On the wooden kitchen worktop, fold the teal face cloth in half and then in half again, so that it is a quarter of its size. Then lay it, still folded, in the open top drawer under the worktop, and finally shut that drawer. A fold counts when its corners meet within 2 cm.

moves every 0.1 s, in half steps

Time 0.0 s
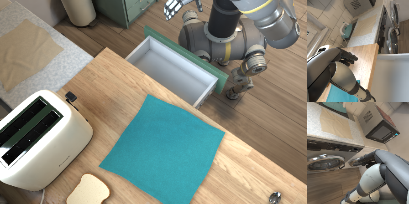C564 R460642485500600500400500492081t513490603i518589604m503589605r489590602l476588586e492597567 L517634390500600500600500508080t513510603i518411604m503411605r489410602l476412586e592647377

hold
L496504492500496500500t500499500i500501500m500501500r500501500l500501500e507494498
L490508481500492500500t500499500l500501500e517486496
L483512470500490500500t500498500r500502500l500501501e515484494
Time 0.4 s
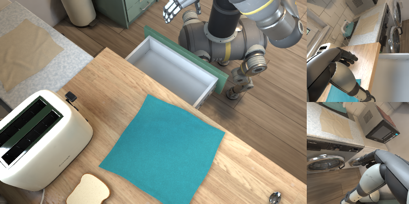C564 R460642485500600500400500492081t513490603i518589604m503589605r489590602l476588586e492597567 L515635388500600500599500512080t513509603i518412604m503411605r489411602l477413586e593645377

L480514465500486500500t500498501i500502501m500503500r500503500l500503502
L477518462500484500500
L475518458500482500500t500498501i500503501m500501500r500501500l500499499
L475518453500482500500t500497500i500503500m500502500r500502500l500499500
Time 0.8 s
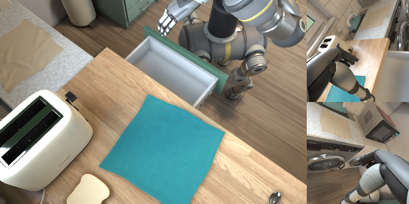C564 R460642485500600500400500492081t513490603i518589604m503589605r489590602l476588586e492597567 L510638379500600500597500524080t513507604i518415606m503413605r490414602l477415587e594644376

L471518447499480502500t500494501i500501500m500501500r500504500l500502501
L469520443499478502500t500482502i500507501m500505500
L468522442500478500500t500498500i500502500m500503500l500499500
L468522442500478500500t500501499i500503500m500501500r500503500l500501500
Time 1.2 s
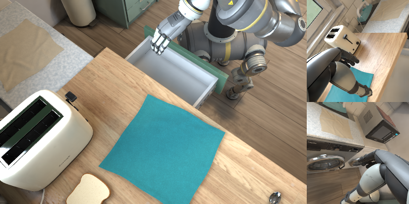C564 R460642485500600500400500492081t513490603i518589604m503589605r489590602l476588586e492597567 L504643367500600501592499539066t513497606i518420606m503417605r490417602l477415588e592641375

L466522440499476502500t500494500i500504500m500503500r500505500l500503502
L466524438499476502500t500503499i500500499m500502500r500501500l500501500
L465526436500476500500t500500499i500502499m500505500r500503500l500501500
L465528436500474500500t500501499i500503500m500505500r500503500l500502501
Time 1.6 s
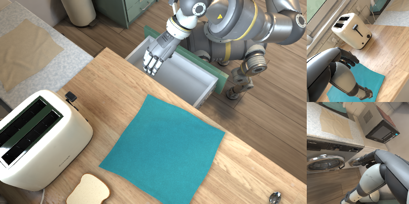C564 R460642485500600500400500492081t513490603i518589604m503589605r489590602l476588586e492597567 L497647355500600501585499553065t513498605i518421605m503420605r490420602l477418589e589636372

L463526438499474502500t500497500i500503500m500501500r500505500l500504502e480454486
L462524442499476502500t500482500i500510501m500505500r500504500l500506503
L463522445499478502500t500498500i500501500m500502500r500501500l500498499
L464524446500478500500t500499500i500503500m500505500r500503500l500499500
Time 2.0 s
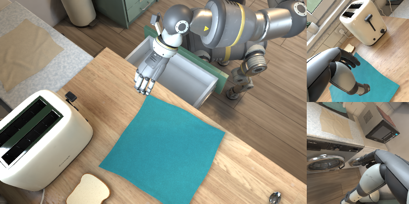C564 R460642485500600500400500492081t513490603i518589604m503589605r489590602l476588586e492597567 L488654341500600500573500568051t513490605i518428606m504425605r490425602l477422591e584624369

L467524443500478500500t500503500i500499500m500501500r500501500l500501500e464376490
L474520444499478502500i500503500m500503500r500504500l500505501e453360500
L476518451499480502500t500498500i500501500m500501500r500504500l500505501e440388510
L474516457500482500500t501485498i500508499m500504499r500504500l500505501
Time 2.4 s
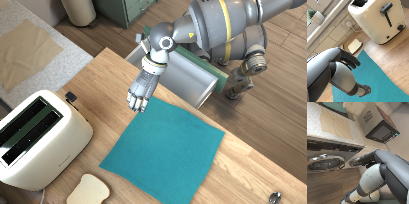C564 R460642485500600500400500492081t513490603i518589604m503589605r489590602l476588586e492597567 L483658330500600500561500579049t513490605i518429606m504427605r490429602l477427591e574599369

L474516460500484500500t500499500i500501500m500503500
L478516464500486500500t500497500i500502500r500502500l500503500
L482514469499488502500t499506500m500503500
L485510480499492502500m500502500
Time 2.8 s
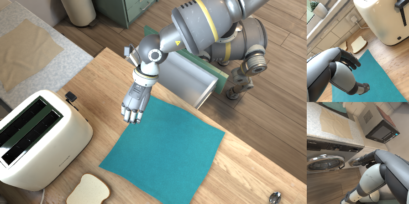C564 R460642485500600500400500492081t513490603i518589604m503589605r489590602l476588586e492597567 L479661323500600500554500584042t513486605i518432605m504431605r490432602l477430592e561593372

hold
L500500497t500501500
hold
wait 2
R500502500
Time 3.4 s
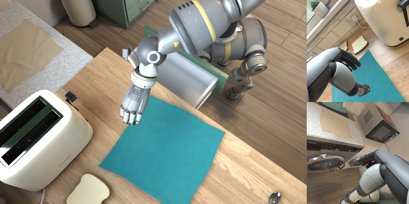C564 R460642485500600500400500492081t513490603i518589604m503589605r489590602l476588586e492597567 L478661322499600500553500585044t512489604i518432605m504432605r490432602l477430592e560593372

R500504500
R500508500
R500508500e494510500 Le504508498
R500510500e493514499 L500498500
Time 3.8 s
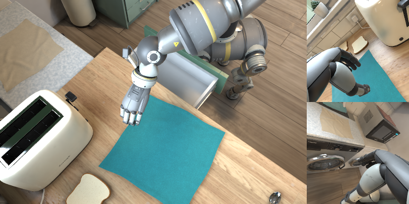C564 R460643485500600500400500492081t513490603i518589604m503589605r489590602l476588586e491598567 L478661322499600500553501585044t512489604i518432605m504432605r490432602l477430592e560593372

R497512500e492514501 Le507514495
R498510499e494512500
R502514501e492518501 Le507518495
R500514500e489518501 Le509520495
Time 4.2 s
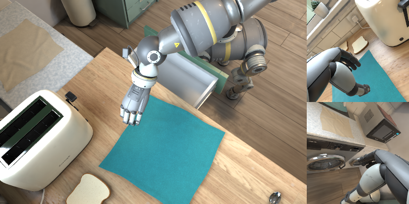C564 R460645485500600500400500492081t513490603i518589604m503589605r489590602l476588586e490601567 L478661322499600500553501585044t512489604i518432605m504432605r490432602l477430592e561596371

R499520502e487522500 Le508524494
R498518499e487522500 Le509522495
R501518498e487522500 Le509524495
R501520498e484524500 Le511530493
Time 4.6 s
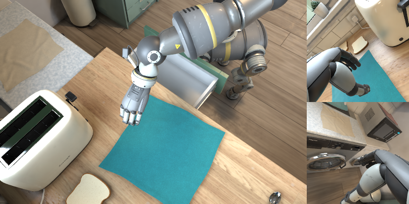C564 R460650485500600500400500492081t513490603i518589604m503589605r489590602l476588586e487606567 L478661322499600500553500585044t512489604i518432605m504432605r490432602l477430592e563601370

R498522499e483528501 L500500500e511534493
R497524500501500498500e482530500 L500500500e509540492
R499524502e482530500 Le509544492
R503526500e479530500 Le506550492
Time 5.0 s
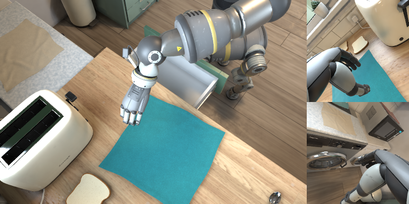C564 R460654485501600500400501492081t513490603i518589604m503589605r489590602l476588586e483613567 L478661322500600500553500585044t512489604i518432605m504432605r490432602l477430592e565610368

R500526500e479532500 Le506558492
R498528499e477534499 Le502572491
R500528500e476534498 Le498582493
R500530500e474536499 Le488594495
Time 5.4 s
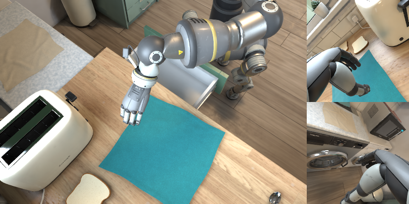C564 R460661485501600500400501492081t513490603i518589604m503589605r489590602l476588586e478620567 L478661322499600500553500585044t512489604i518432605m504432605r490432602l477430592e566625367

R500530500498500499500e473536498 Le481596497
R500528500e474536497 L497500500e477586499
R500528500e473538495 L500500500e476570501
R500528500e474538494 Le477556499
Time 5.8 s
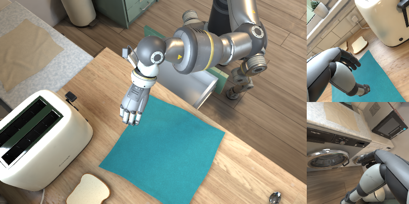C564 R460667485501600500400501492081t513490603i518589604m503589605r489590602l476588586e472628566 L477661322499600500553500585044t512489604i518432605m504432605r490432602l477430592e561643367

R500532500e472540492 Le479548500
R500530500e472538492 L500500500e480544499
R500530500e471538491 Le480540499
R500530500e472538490 Le478536498
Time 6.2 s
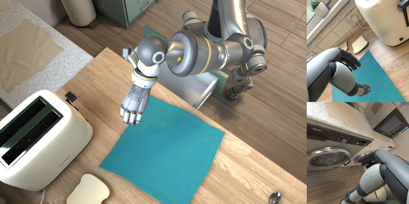C564 R460674485501600500400501492081t513490603i518589604m503589605r489590602l476588586e466636565 L478661322499600500553500585044t512489604i518432605m504432605r490432602l477430592e557653366

R500528500e474538491 Le478532498
R500528500e474538491 Le480530499
R500528500e475538489 Le480528499
R500528500e475536489 Le480528499
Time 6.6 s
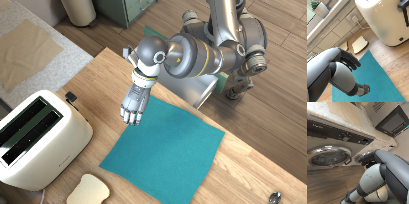C564 R460680485501600500400501492081t513490603i518589604m503589605r489590602l476588586e461644563 L478661322499600500553500585044t512489604i518432605m504432605r490432602l477430592e552660366

R500526500e475534489 Le481526497
R503526500e476534488 Le481524497
R500526500e478534489 Le483520499
R500524500e481532489 L500500500e484518497
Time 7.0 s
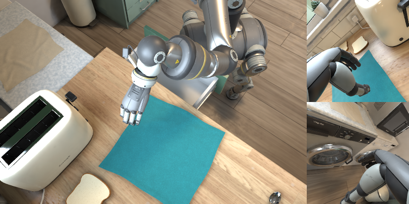C564 R460686485501600500400501492081t513490603i518589604m503589605r489590602l476588586e455652561 L478661322499600500553500585044t512489604i518432605m504432605r490432602l477430592e548665366

R500522500e481530489 Le484518497
R500522500e482528490 Le484516497
R500520500e483526489 Le486514498
R501518498e485524490 L500502500e488514498
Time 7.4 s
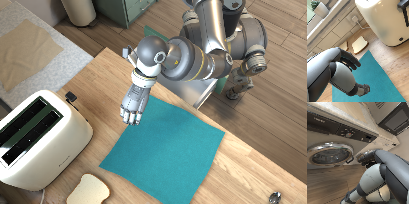C564 R460690485501600500400501492081t513490603i518589604m503589605r489590602l476588586e452658559 L478661322499600500553500585044t512489604i518432605m504432605r490432602l477430592e545669365

R500518500e486522491 Le488512498
R500518500e488520493
R502516501e488518493
R502514501502500501500e491516492
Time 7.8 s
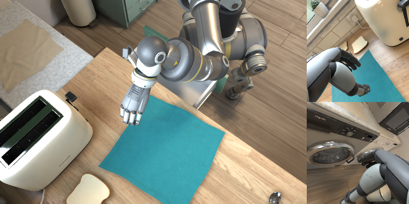C564 R460694485501600500400501492081t513490603i518589604m503589605r489590602l476588586e449662558 L478661322499600500553500585044t512489604i518432605m504432605r490432602l477430592e543671365

R500512500e492516494
R500510500e494512495
R500510500e493510496
R500508500e494508498
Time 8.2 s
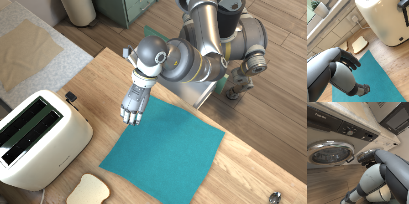C564 R460696485501600500400501492081t513490603i518589604m503589605r489590602l476588586e447665557 L478661322499600500553500585044t512489604i518432605m504432605r490432602l477430592e542673365

R500504500e497506497
R501502498e498502499 L500500500
Re498500499
R500502500
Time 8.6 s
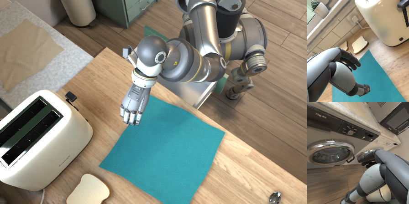C564 R460696485500600500400500492081t513490603i518589604m503589605r489590602l476588586e447665556 L478661322499600500553500585044t512489604i518432605m504432605r490432602l477430592e541673365

hold
R500500500499500502500
hold
hold
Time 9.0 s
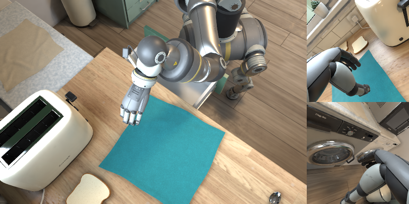C564 R460696485500600500400500492081t513490603i518589604m503589605r489590602l476588586e447665556 L478661322499600500553500585044t512489604i518432605m504432605r490432602l477430592e541673365

L491504489
L481508476t500499500l499501500
L473512470m500501500
L470514467i500501500r500501500l500501500
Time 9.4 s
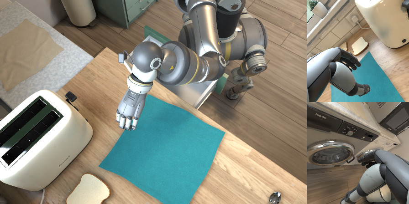C564 R460697485500600500400500492081t513490603i518589604m503589605r489590602l476588586e447665556 L474662318500600500553500585044t513489604i518432605m504432605r490432602l477431592e540670364

L468516463497500500500
L468520460m500501500
L468526460499500502500
L467530462t500499500i500501500r500501500l500501500
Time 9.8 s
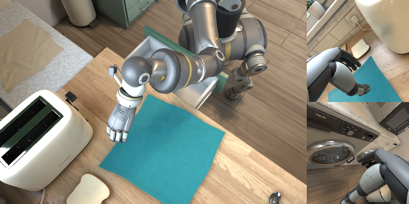C564 R460697485500600500400500492081t513490603i518589604m503589605r489590602l476588586e447665556 L467667310500600499553501585042t513488604i518433605m504433605r490433602l477431592e538664364

L467532462499500502500t500495500i500503500
L468534463t500499500i500501500m500501500r500501500
L474536465496500502500
L477538468
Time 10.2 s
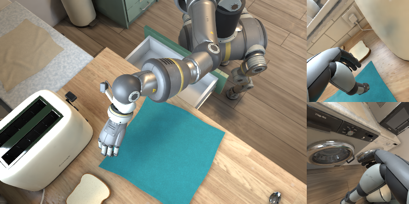C564 R460697485500600500400500492081t513490603i518589604m503589605r489590602l476588586e447665556 L461673303499600499553502585039t513486604i517435605m504434605r490433602l477432592e534658365

L481540473
L482538477
L485538480
L489536483
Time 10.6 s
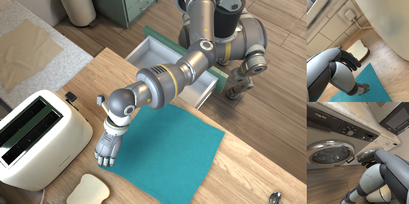C564 R460697485500600500400500492081t513490603i518589604m503589605r489590602l476588586e447665556 L457682297499600497553503585040t512487604i517435605m504434605r490434602l477432592e530656366

L492534485
L495530491
L497518495
L500506497
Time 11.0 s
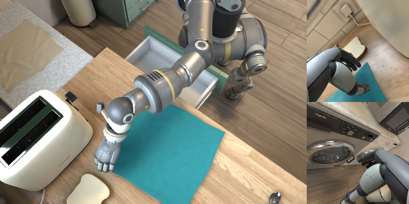C564 R460697485500600500400500492081t513490603i518589604m503589605r489590602l476588586e447665556 L456688295499600497553503585040t512487604i517435605m504434605r490434602l477432592e529656366

hold
hold
L500502500
L499506502
L499510504
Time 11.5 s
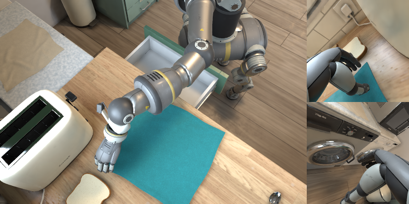C564 R460697485500600500400500492081t513490603i518589604m503589605r489590602l476588586e447665556 L456689294498600497553503585040t512487604i517435605m504434605r490434602l477432592e529656366

L499510504
L499510502
L500510500
L500510500
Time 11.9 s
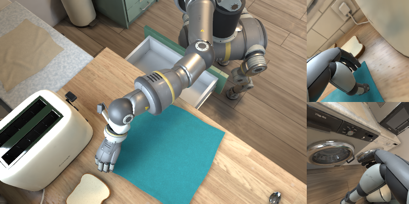C564 R460697485500600500400500492081t513490603i518589604m503589605r489590602l476588586e447665556 L455691295499600497553503585040t512487604i517435605m504434605r490434602l477432592e529657365

L498510499
L497510500
L499510502
L500508500
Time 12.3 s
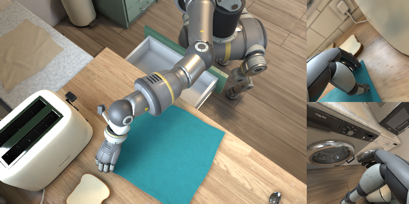C564 R460697485500600500400500492081t513490603i518589604m503589605r489590602l476588586e447665556 L455693295499600497553503585040t512487604i518435605m504434605r490434602l477432592e529658365

L500508500
L500512500
L500500500
hold
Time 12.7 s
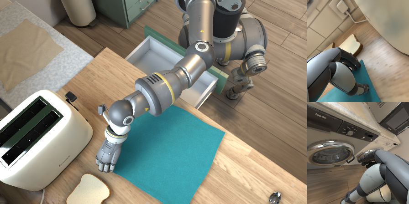C564 R460697485500600500400500492081t513490603i518589604m503589605r489590602l476588586e447665556 L455693295498600497553503585039t512486604i517434605m504434605r490434602l477432592e529658365

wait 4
L500502500
Lt501500501
L500504500
L500506500
Lt501501500
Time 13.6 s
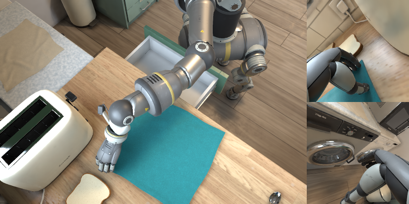C564 R460697485500600500400500492081t513490603i518589604m503589605r489590602l476588586e447665556 L455693295498600497553503585039t512486605i517434605m504434605r490434602l477432592e529658365

L498508499
Lt501500500i500501500l500501500
L500508500t501499500r500503500l500503500
L502508501t501489498i500505499m500502499r500506500l500506500
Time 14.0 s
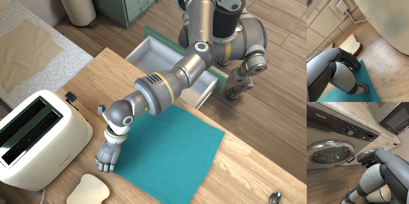C564 R460697485500600500400500492081t513490603i518589604m503589605r489590602l476588586e447665556 L455693295498600497553503585039t512486605i517435605m504434605r490434602l477433592e529658365

L503508503t503475494i500513498m500506499
L503508503t505462485i500521495m500511498r500504500l500504500
L503506503t505462481i499522493m500513497r500504500l500504500
L503504503t503478488m500511497r500507500l500506500
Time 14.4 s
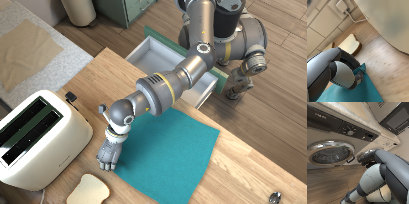C564 R460697485500600500400500492081t513490603i518589604m503589605r489590602l476588586e447665556 L456694296498600497553503585002t514460598i517447603m504444603r490441602l477439592e531659365

L503504503t502486493i499514496m500507499r500507500l500507500
L503506503t501491497i500512497m500505500r500506500l500506500
L505508504t501492497
L503508505t501494498i501511497r500504500l500504500
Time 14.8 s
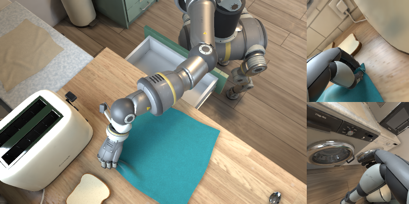C564 R460697485500600500400500492081t513490603i518589604m503589605r489590602l476588586e447665556 L456694297498600497553504585001t514460599i516446604m503447604r490448602l477446592e532660365

L503508505t501492497i501513497m500505499
Lt501492497
L503510503t502481489i499519493m500508497r500502500l500501500
L505510504t503478487i499520492m501509497l500502500
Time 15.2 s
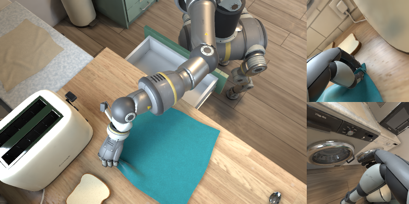C564 R460697485500600500400500492081t513490603i518589604m503589605r489590602l476588586e447665556 L456694298498600497553504585001t514461600i518447605m503448604r490451602l477449592e533661365

L505510504t504474483i499523490m501511496r500502500
L505510504t504473481i499525489m501511496
L503510505t504472480i498525488m500512495r500502500l499502500
L505510504i498526488
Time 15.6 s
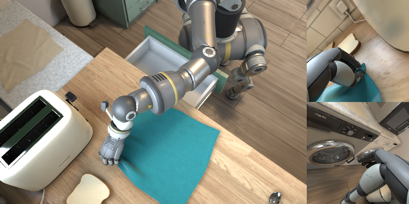C564 R460697485500600500400500492081t513490603i518589604m503589605r489590602l476588586e447665556 L457694299498600496553504585000t515460600i518447605m504449604r490453602l477451592e534663365

Lr500502500
Lt504472480i499527488m500512495l500501500
L502510501
Lm501512495r500501500l500501500
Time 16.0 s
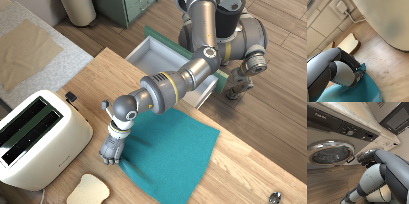C564 R460697485500600500400500492081t513490603i518589604m503589605r489590602l476588586e447665556 L457693299498600497553504585000t514460600i517447606m502450604r490454602l477453592e535663365

Lt505471479i499528487m502512495r500501500l500501500
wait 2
Lm500513494
L498502499500500500500
L498500499r500501500
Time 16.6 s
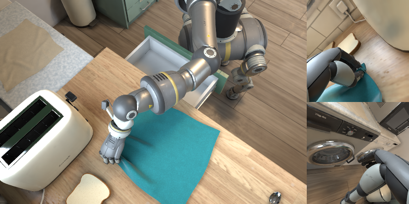C564 R460697485500600500400500492081t513490603i518589604m503589605r489590602l476588586e447665556 L457693299498600496553504585000t515460600i518447606m504450605r490455603l477454592e535663365

L500498500500498500500l500501500
L502490501
L500482500499498502500
L500474500496498502500
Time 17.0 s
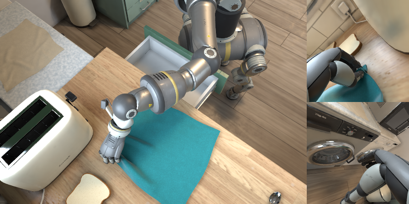C564 R460697485500600500400500492081t513490603i518589604m503589605r489590602l476588586e447665556 L457691299497600496552505585000t515460600i518447606m504450605r490456603l477455592e535663365

L502472501495498503500
L505472504493500505500
L508470509492500504500
L508470515491500505500
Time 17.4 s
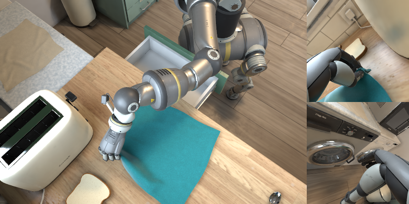C564 R460697485500600500400500492081t513490603i518589604m503589605r489590602l476588586e447665556 L458685300494599491551511585000t515460600i518447606m504450605r490456603l477455592e537665364

L507470519491500505500
L510474522491500505500
L512478523489500507500
L513480524488500508500
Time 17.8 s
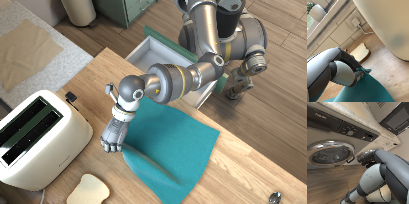C564 R460697485500600500400500492081t513490603i518589604m503589605r489590602l476588586e447665556 L460679304490598483551520584000t515459600i518447606m504450605r490456603l477455592e541673365

L514480527486500507500
L515484528486500507500
L515490528486500507500t504471479
L513494524489500507500
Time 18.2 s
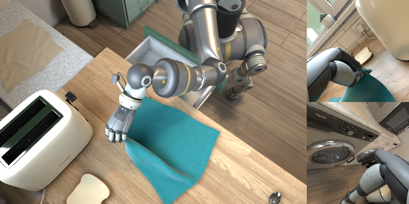C564 R460697485500600500400500492081t513490603i518589604m503589605r489590602l476588586e447665556 L463676309484595473549531581000t515459600i518447606m504450605r490456603l477455592e544682366

L512496523489500507500i498529486
L512498520489500507500
L510500519491500505500
L505502512495500503500
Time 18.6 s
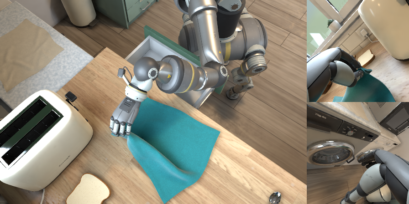C564 R460697485500600500400500492081t513490603i518589604m503589605r489590602l476588586e447665556 L466675314480592466547539579000t515459600i518446606m504450605r490456603l477455592e547689368

L503502505t504471479
hold
L500500500r500501500
hold
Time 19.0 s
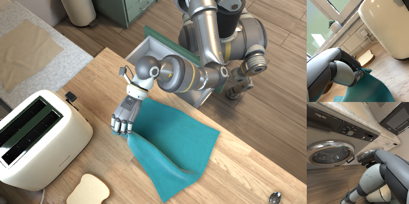C564 R460697485500600500400500492081t513490603i518589604m503589605r489590602l476588586e447665556 L466675314479592466547540578000t515459600i518446606m504450605r490456603l477455592e547690368

Le508490499
Le518478497
Le521472497
Le521474497
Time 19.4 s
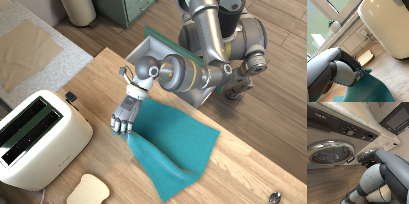C564 R460697485500600500400500492081t513490603i518589604m503589605r489590602l476588586e447665556 L466675314479592466547540578000t515459600i518446606m504450605r490456603l477455592e550687367

Le518472497
Le517476499
Le514474499
Le514476499
